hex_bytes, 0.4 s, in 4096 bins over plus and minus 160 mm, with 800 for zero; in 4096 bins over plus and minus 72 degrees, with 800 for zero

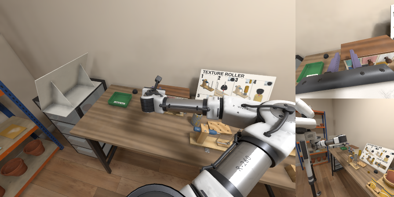R 49 393 547, 20 34 92, 98 0 -21, 32. Base. Camera 613, 0 65 76, 100 0 0

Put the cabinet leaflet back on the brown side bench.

800800800800800800B4BB84AEF800
